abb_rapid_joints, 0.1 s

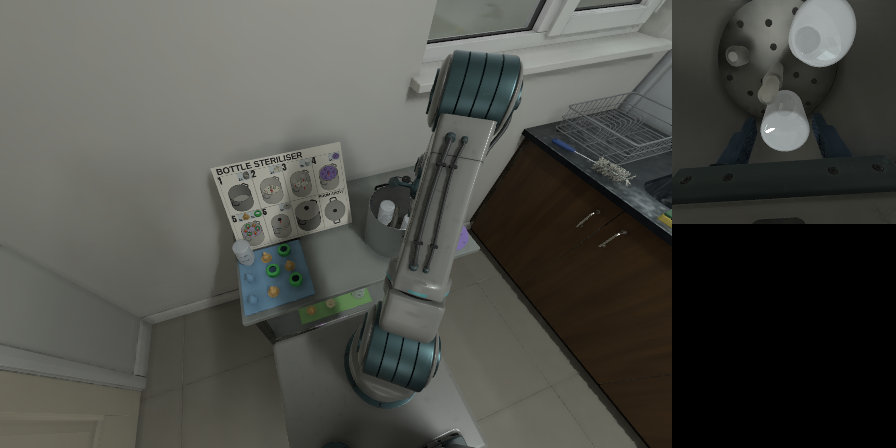R joints 36 36 -2 114 2 30 -95, 424 -280 107, 0 0 -100, 83 -56 0, 63. Torso joints 557. Base. Head -18 52. Camera -5 126 781, 58 -19 -79, -31 -95 0
MoveAbsJ [35.9,35.5,-2.0,114.4,2.3,30.3,-95.2], vmax, fine, tool0;
g_MoveTo 63.1;
Set_torso [557.1];
Set_base [0.0,0.0,0.0];
Set_head [-18.1,52.4];

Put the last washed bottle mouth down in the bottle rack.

MoveAbsJ [35.8,31.9,-2.1,113.9,1.9,34.3,-94.8], vmax, fine, tool0;
Set_head [-18.2,52.4];
